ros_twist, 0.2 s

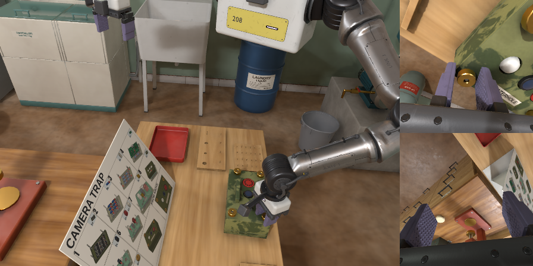R 409 -300 472, 0 0 -100, 0 100 0, 94. L 460 271 92, 0 0 -100, -55 -84 0, 31. Base. Camera 1013 372 803, -67 -40 -63, -55 84 4

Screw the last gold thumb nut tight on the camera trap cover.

right_twist: {linear: {x: 0.000, y: 0.000, z: 0.000}, angular: {x: 0.00, y: 0.00, z: 0.00}}
right_gripper: {position: 0.094}
left_twist: {linear: {x: -0.001, y: -0.003, z: 0.000}, angular: {x: 0.00, y: 0.00, z: 2.07}}
left_gripper: {position: 0.031}
cmd_vel: {linear: {x: 0.000, y: 0.000}, angular: {z: 0.00}}
